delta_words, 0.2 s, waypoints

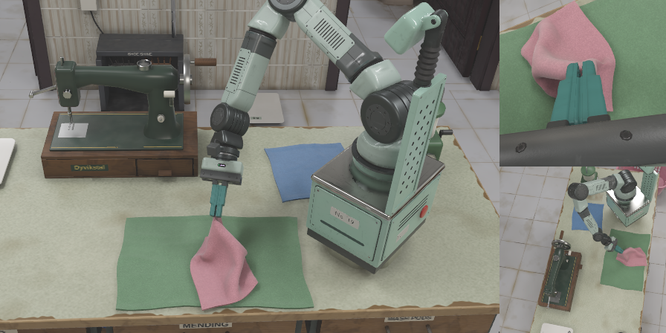R -30 1028 1141, -11 66 -74, -99 0 15, 3. Camera 1951, 3 61 79, 100 -5 0

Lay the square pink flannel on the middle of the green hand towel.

R left 1 down 26 away 25 cw 3 close 3
